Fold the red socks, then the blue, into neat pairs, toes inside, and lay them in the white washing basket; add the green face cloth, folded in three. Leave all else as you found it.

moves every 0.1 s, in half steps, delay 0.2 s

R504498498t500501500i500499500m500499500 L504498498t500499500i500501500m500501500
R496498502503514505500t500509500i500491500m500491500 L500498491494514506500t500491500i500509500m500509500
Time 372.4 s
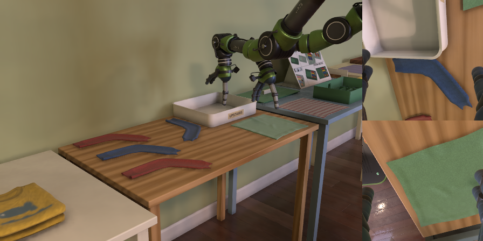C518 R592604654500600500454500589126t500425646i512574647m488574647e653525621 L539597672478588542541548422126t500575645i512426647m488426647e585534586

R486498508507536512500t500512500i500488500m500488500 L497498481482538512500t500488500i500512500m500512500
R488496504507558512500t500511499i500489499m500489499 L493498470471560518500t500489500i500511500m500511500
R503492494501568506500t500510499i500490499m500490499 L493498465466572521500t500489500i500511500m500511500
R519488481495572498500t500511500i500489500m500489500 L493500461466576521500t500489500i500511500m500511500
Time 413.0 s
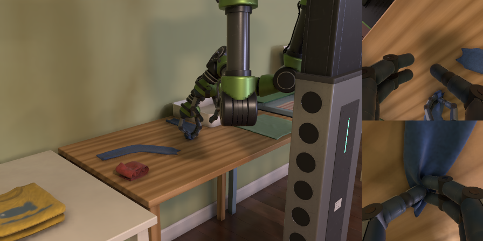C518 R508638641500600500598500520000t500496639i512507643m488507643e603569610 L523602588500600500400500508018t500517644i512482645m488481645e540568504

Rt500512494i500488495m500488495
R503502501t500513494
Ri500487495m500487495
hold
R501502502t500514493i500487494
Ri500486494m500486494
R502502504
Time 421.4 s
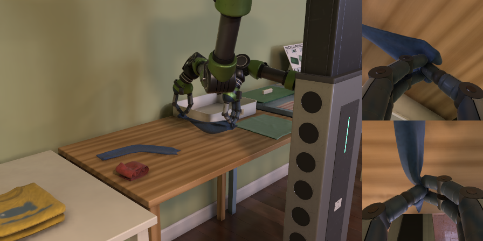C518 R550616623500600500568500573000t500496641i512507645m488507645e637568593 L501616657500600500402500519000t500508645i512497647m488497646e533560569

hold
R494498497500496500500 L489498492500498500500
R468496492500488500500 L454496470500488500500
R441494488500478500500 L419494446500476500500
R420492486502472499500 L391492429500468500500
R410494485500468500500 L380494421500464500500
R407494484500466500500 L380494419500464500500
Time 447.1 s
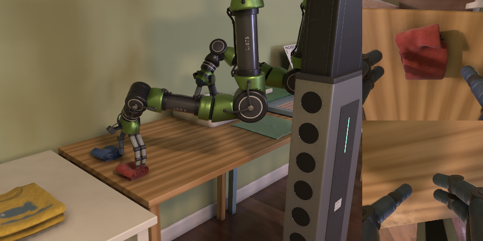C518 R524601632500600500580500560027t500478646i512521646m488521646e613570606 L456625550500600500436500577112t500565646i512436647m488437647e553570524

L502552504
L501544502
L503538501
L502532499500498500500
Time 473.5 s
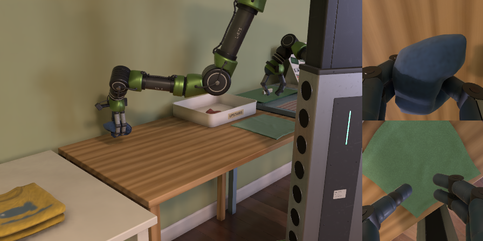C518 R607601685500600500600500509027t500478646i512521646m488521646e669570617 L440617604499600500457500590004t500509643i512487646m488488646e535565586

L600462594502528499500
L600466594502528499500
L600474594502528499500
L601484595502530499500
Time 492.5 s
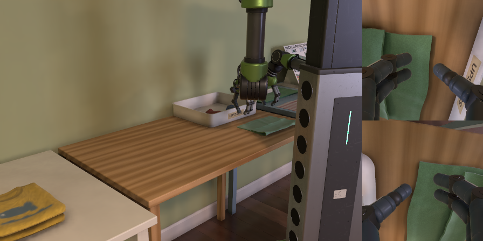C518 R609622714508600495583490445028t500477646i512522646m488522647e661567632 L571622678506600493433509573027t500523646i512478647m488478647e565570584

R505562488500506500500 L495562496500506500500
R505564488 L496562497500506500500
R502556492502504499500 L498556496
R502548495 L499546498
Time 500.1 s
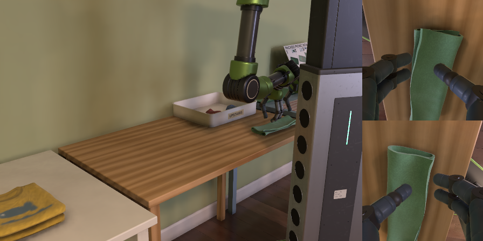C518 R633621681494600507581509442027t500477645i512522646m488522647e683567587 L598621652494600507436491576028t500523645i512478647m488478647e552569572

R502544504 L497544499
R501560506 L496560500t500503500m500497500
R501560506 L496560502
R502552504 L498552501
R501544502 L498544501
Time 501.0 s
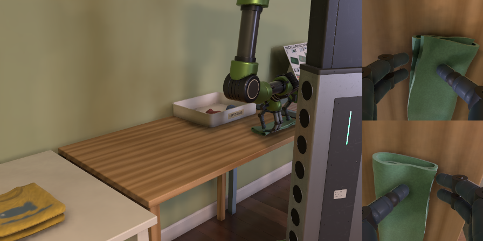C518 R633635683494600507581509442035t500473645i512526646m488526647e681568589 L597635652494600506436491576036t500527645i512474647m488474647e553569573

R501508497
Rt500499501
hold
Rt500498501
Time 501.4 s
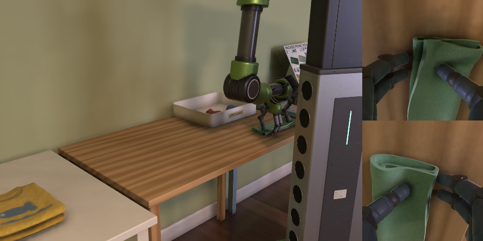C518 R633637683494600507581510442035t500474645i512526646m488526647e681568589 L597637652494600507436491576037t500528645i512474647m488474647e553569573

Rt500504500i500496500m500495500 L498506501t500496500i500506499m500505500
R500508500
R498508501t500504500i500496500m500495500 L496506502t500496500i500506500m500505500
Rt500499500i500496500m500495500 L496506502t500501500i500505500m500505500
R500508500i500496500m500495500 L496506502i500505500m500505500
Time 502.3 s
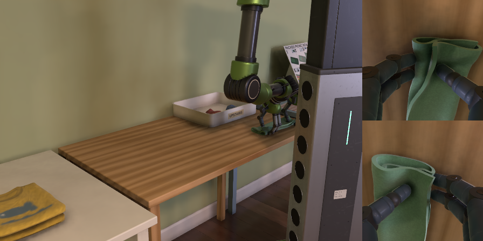C518 R633637683493599508581510442024t500476644i512519646m488517647e681568590 L596637653494600507436490576024t500525644i512484647m488483647e553569573

R497506504i500495500m500494500 L496506505i500505500m500505500
R497506504i500495500m500494500 Li500505500m500506500
R496506505i500495500m500494500 L496504505i500505500m500506500
R496506505i500494500m500494499 L495504503i500506500m500506500
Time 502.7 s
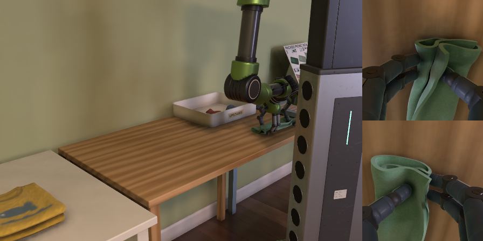C518 R632637684494600507581510442018t500477644i512514647m488511647e681568590 L596637653494600507436491576018t500525644i512490647m488490647e554569573

R496506505i500494499m500493499 L493504504i500506499m500506499
R497506504i500494499m500493499 L493506504i500506499m500507499
R497506504i500494499m500494499 L493506504t500498500i500504498m500505498
R497506504i500494500m500494499 Lt500488497i500510495m500511494
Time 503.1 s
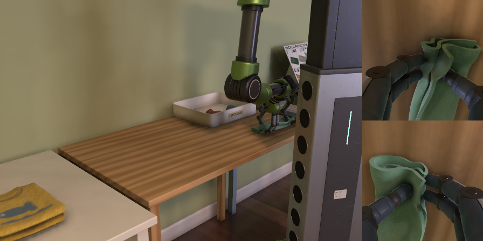C518 R632637684494600507581510442014t500476644i512509647m488506647e681568591 L596637654494600507436491576012t500525644i512496647m488495647e554569573

Ri500494500 Lt500479493i500516491m500517490
R499488503i500494499 L497488499t500478492i500517491m500518490
R500458500t500504499i500495497m500494497 L499456498t500480492i500516491
R500426504t500515496i500489494m500487494 L497424504i500516491
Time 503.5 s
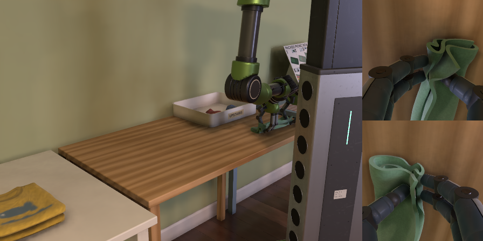C518 R631637685494600507581509442011t500475645i512504648m488502647e681568592 L595637654494600507436491576003t500520643i512500645m488499645e554569573

R497404511t500524491i500484491m500483490 L496402514t500481492
R495396528499502498500t500522490i500484491m500483490 L491396530499502498500
R492394548499504498500t500521491 L487396552497504499500
R488396566497506499500 L481396574497506499500
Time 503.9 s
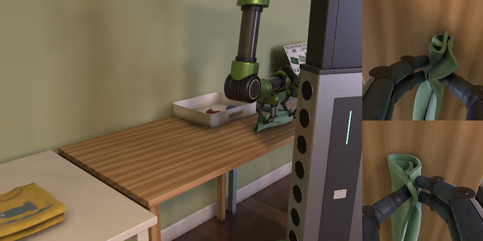C518 R631623687494600507581509442000t500480644i512498644m488497645e680569592 L594623656495600507436492577002t500520643i512500645m488500645e554569572

R485396578496506497500 L477398587497506499500
R484406588496508497500 L475406597498508501500
R483422595496508497500 L473422605498508501500
R481444603496510497500 L470446614497510499500
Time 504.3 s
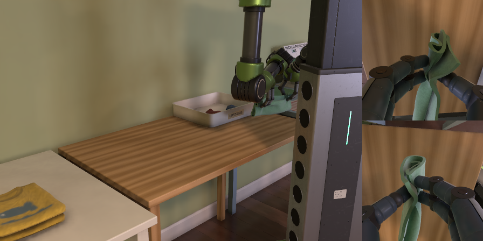C518 R629609696495600506579507439000t500481644i512498644m488497645e677570601 L592609667496600505438493578002t500519643i512500645m488500645e560570577

R478468612496510497500 L467468624499510498500
R477484617496510497500 L466484632499510498500
R476494620499510498500 L465494637499510498500
R475496622499512498500 L465498637499512498500
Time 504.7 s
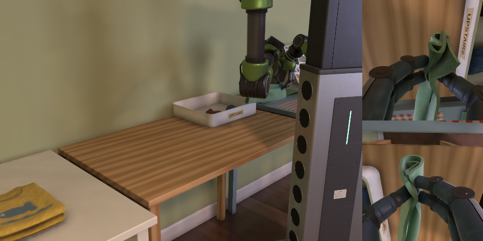C518 R626600716497600503575504434000t500481644i512498644m488497645e668569624 L586600689497600503443496582002t500519643i512500645m488500645e569570595

R475498622499512498500 L465498637499512498500
R475496622499512498500 L465498637499512498500
R477496621499510498500 L465498637499510498500
R477496621499510498500 L465498637498510496500
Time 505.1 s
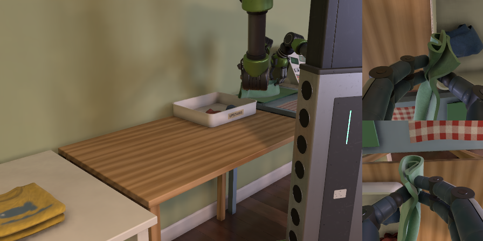C518 R622600736498600502571502430000t500481644i512498644m488497645e662564643 L581600712498600502448498586002t500519643i512500645m488500645e572566614

R477496621498512496500 L466498636498512496500
R481496601 L472498613
R488496563 L481498569
hold
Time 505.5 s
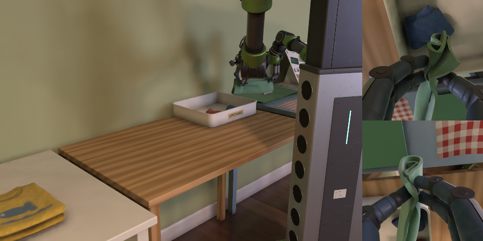C518 R618600756500600500567500426000t500481643i512498644m488497645e656554661 L575600734500600499454501589002t500519643i512500645m488500645e572557634

hold
hold
hold
hold
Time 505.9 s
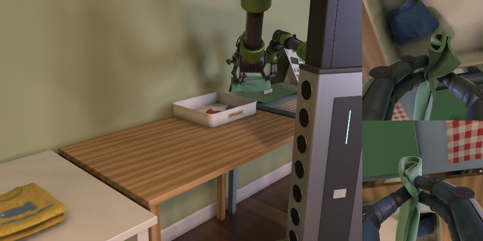C518 R617600759500600500566500425000t500481643i512498644m488497645e656552664 L574600738500600500454500589002t500519643i512500645m488500645e572556637

L500502500 B501501503
B506507514
R499498498500502500500 B513516532
B519525549
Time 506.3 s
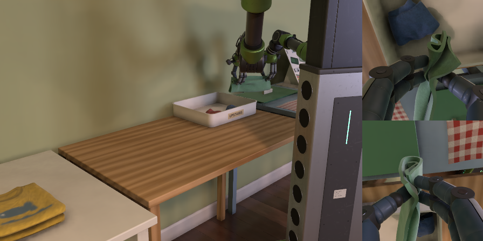C518 R614600760500600500567500426000t500481643i512498644m488497645e653552665 L572600738500600500453500588002t500519643i512500645m488500645e570555637

B522531560
B524533563
B522530559
B517523547
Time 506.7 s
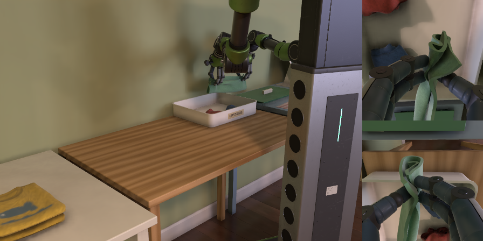C518 R577600762500600500576500435000t500481643i512498644m488497645e634551672 L538600734500600500441500581002t500519643i512500645m488500645e554555634

B510514529
hold
hold
hold
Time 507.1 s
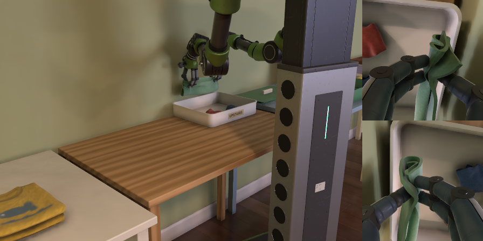C518 R545600759501600500583499445000t500481643i512498644m488497645e609552677 L510600727501600500432500574002t500519643i512500645m488500645e536556628

hold
L493502499500500500500
hold
hold
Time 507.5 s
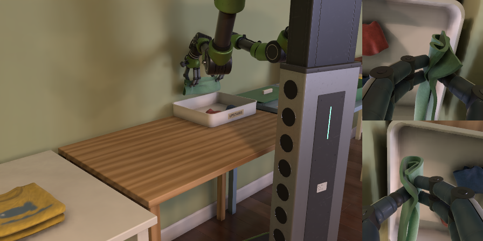C518 R548600759500600500583500445000t500481643i512498644m488497645e609552677 L512600727500600500433500574002t500519643i512500645m488500645e536556629

hold
hold
hold
L499498498
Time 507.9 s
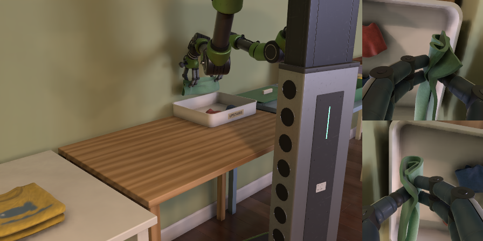C518 R547600759500600500583500445000t500481643i512498644m488497645e609552677 L511600727500600500433500574002t500519643i512500645m488500645e536556629

hold
hold
L501498497
hold
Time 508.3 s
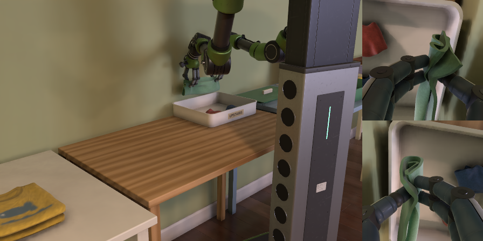C518 R547600759500600500583500445000t500481643i512498644m488497645e609552677 L511600727500600500433500574002t500519643i512500645m488500645e536556629

R504514498 L504514498
R507540496 L506540499
R509568495 L508570498
R509586495 L508586498
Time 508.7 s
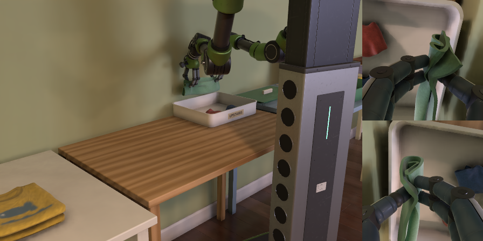C518 R547602759500600500583500445000t500481643i512498644m488497645e609552677 L512602727500600500433500574002t500519643i512500645m488500645e536556629

R506590494 L506590494
R507588492 L507586492
R509574488 L509574488
R514560483 L514560483
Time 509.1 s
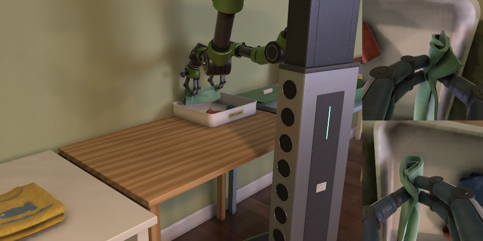C518 R548616759500600500583500445000t500481643i512498644m488497645e610552677 L513616727500600500433500574002t500519643i512500645m488500645e536556628

R516546480 L516546480
R518538479 L517538477
R520534478 L517534477
R520532478 L518534479
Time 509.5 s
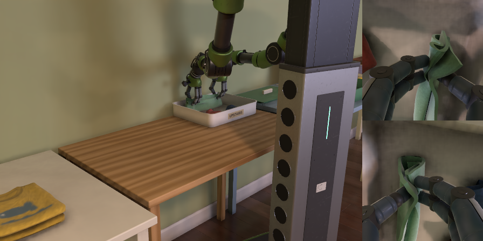C518 R550625756500600500583500445000t500481643i512498644m488497645e611554675 L515625724500600500433500574002t500519643i512500645m488500645e537557626

R520532478 L518532479
R518532479 L520534478
R515528481 L515528481
hold
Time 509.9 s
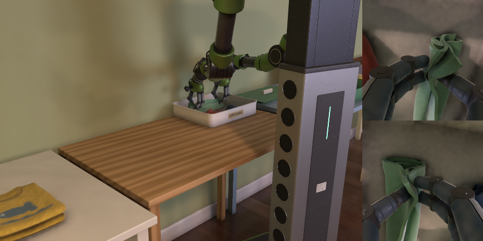C518 R553631753500600500583500445000t500481643i512498644m488497645e614556672 L518631721500600500433500574002t500519643i512500645m488500645e538559623

R505508493 L505506493
hold
R503502496
hold
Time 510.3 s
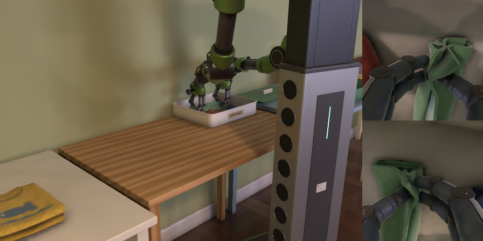C518 R554633752500600500583500445000t500481643i512498644m488497645e615557671 L519633720500600500433500574001t500519643i512500645m488500645e539560622

hold
hold
hold
L498498496
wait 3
R503498496i500486492 L502498495500502500500i500515492
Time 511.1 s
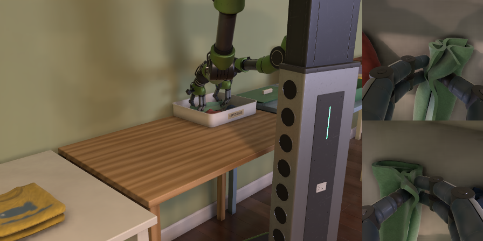C518 R555633752500600500583500445000t500481643i512498644m488497645e615557670 L519633720500600500433500574001t500519643i512500645m488500645e539560622

R505496493t500515494i500495496m500494495 L505496493t500487496i500507496m500507496
R507492492t500504499i500511501m500512500 L506492490t500497500i500490500m500490500
R507484492t500496502i500520502m500518501 L507482492t500504502i500481501m500480501
R505462493t500494502i500523502m500522501 L505462493t500506503i500479501m500479501
R503442494t500493502i500518501m500519501 L504440495t500507503i500482501m500483501
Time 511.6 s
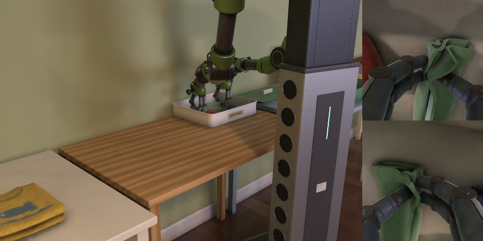C518 R555633751500600500583500445002t500482643i512502644m488501645e615558670 L520633719500600500433500575004t500518643i512497645m488497645e539560621

R503422496t500497501i500508501m500510501 L503420496t500503501i500492501m500493501
R501408497m500503501 L501410497i500498500
R500400500i500499500 L501402497t500499500i500501500m500501500
R501400497 L501402497t500499500
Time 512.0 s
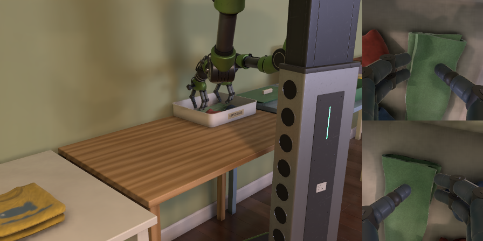C518 R556624750500600500583500445030t500476645i512524647m488523646e617560667 L520623718500600500433500575031t500525646i512476647m488476647e540561618

R501426497 L501426497i500501500
R501458497
hold
hold
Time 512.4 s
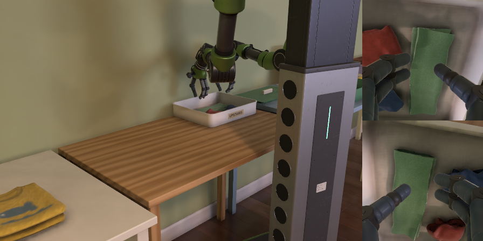C518 R556610750500600500583500445030t500476646i512523646m488523647e617560667 L520609718500600501433500575030t500524646i512477647m488477646e540561619

hold
hold
hold
hold
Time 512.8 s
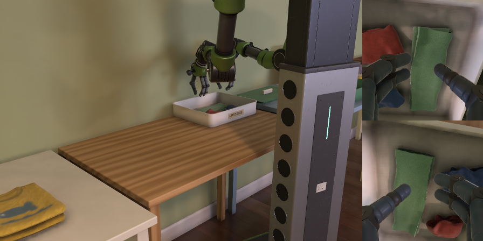C518 R556609750500600500583500445030t500476646i512523646m488523647e617559667 L520609718500600500433500575029t500524646i512477647m488477646e540561619

hold
R498498496
hold
hold
R501496497
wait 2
R532476467t500492500i500508500m500508500 L508476455t500509500i500492500m500492500
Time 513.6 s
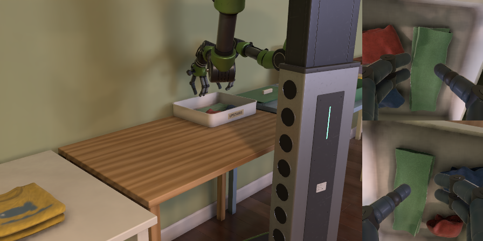C518 R556608750500600500583500445030t500476646i512523646m488523647e617560667 L520609718500600500433500575029t500524646i512477647m488477646e540561619

R563454436t500483500i500517500m500517500 L516452412t500517500i500483500m500484500
R589434409t500477500i500524500m500524500 L524434376t500523500i500476500m500477500
R598426400t500476500i500524500m500525500 L527426361t500524500i500476500m500476500
R601426396i500517500 L528426358m500483500
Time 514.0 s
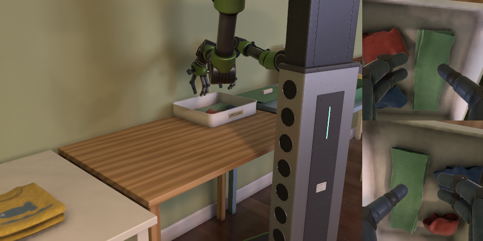C518 R561605745500600500583500445052t500465646i512533647m488533647e622564660 L522605711500600500433500575051t500535646i512467647m488467647e541565610

R594432404 L526432366
R568452432 L517452405
R538474461 L510472447
R515490485 L503490480i500499500
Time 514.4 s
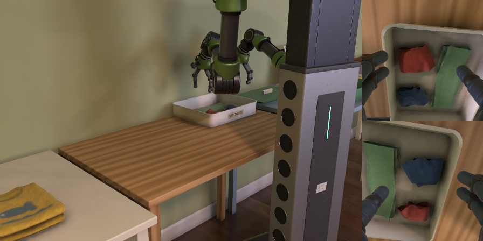C518 R577593729499600501583501445091t500445646i512554647m488554647e631568647 L526593689500600501433499575091t500555646i512447647m488447647e542569593

hold
hold
hold
hold
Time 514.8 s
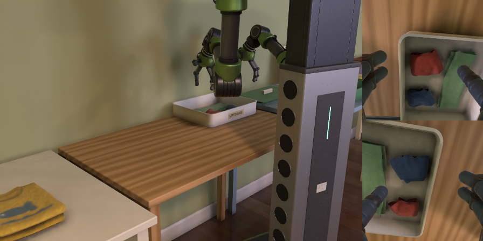C518 R580591726500600500583500445092t500445646i512554647m488554647e632569646 L527591685500600500433500575092t500555646i512446647m488446647e542569592

hold
hold
hold
hold
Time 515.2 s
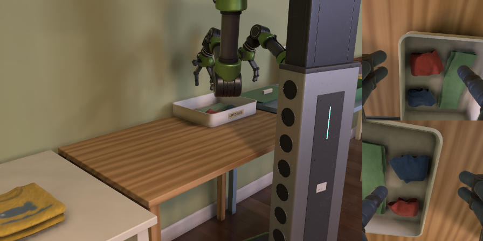C518 R580591726500600500583500445092t500445646i512554647m488554647e632569646 L527591685500600500433500575092t500555646i512446647m488446647e542569592

hold
hold
hold
hold
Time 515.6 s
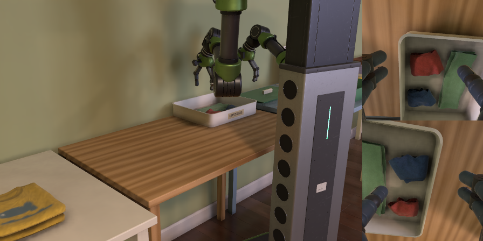C518 R580591726500600500583500445092t500445646i512554647m488554647e632569646 L527591685500600500433500575092t500555646i512446647m488446647e542569592

hold
hold
hold
hold
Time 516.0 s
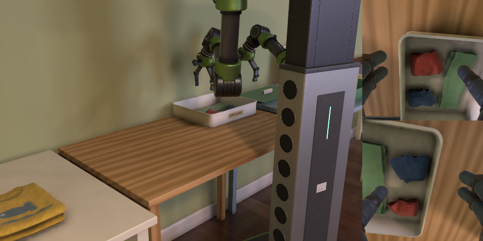C518 R580591726500600500583500445092t500445646i512554647m488554647e632569646 L527591685500600500433500575092t500555646i512446647m488446647e542569592

done
